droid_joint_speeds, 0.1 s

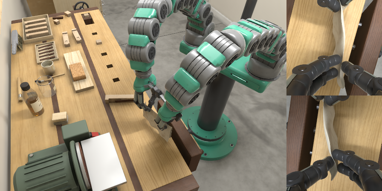R joints 0 18 -8 8 21 29 26, 755 16 975, 5 22 -98, 98 -20 1, 0, tips 0 -8 145, 12 5 148, -12 11 145. L joints -5 20 3 4 11 34 -9, 777 120 976, -3 -24 -97, -98 20 -2, 1, tips 0 19 145, 12 3 145, -12 -1 145. Camera 1205 427 1670, -50 -48 -72, -70 71 0

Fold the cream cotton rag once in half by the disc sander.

[-0.09, -0.06, 0.05, 0.06, 0.13, 0.06, 0.11, 1.00, 0.000, 0.000, 0.000, 0.000, 0.000, 0.000, 0.000, 0.000, 0.000, 0.04, -0.10, -0.02, 0.11, -0.07, 0.00, -0.08, 1.00, 0.000, 0.000, -0.010, 0.000, 0.010, -0.010, 0.000, 0.000, 0.000]
